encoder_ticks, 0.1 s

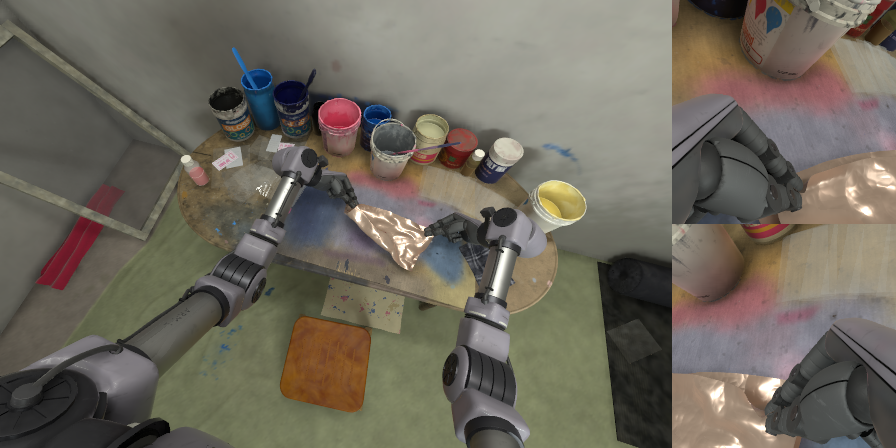R joints 37 -2 62 39 -86 26, 599 -87 554, -43 74 -52, 84 11 -53, 0, tips 15 41 126, 21 50 125, 5 50 126, -12 43 56, -28 40 51. L joints 32 6 68 49 -83 26, 596 145 549, -33 -80 -51, -88 6 47, 0, tips 14 -41 125, 21 -51 126, 5 -47 125, -12 -43 56, -28 -40 51. Torso joints 157. Base. Camera 215 25 1248, 38 18 -91, 42 -91 0
2471,2024,2749,2494,1065,2347,0,15,41,126,21,50,125,5,50,126,-12,43,56,-28,40,51,2412,2114,2820,2601,1105,2344,0,14,-41,125,21,-51,126,5,-47,125,-12,-43,56,-28,-40,51,157,0,0,2048

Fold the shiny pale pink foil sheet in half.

2453,2044,2782,2508,1059,2362,0,16,55,121,20,42,122,5,44,122,-12,43,56,-27,39,51,2430,2092,2793,2586,1104,2331,0,17,-65,116,20,-38,121,5,-38,120,-12,-43,56,-28,-40,51,157,0,0,2064
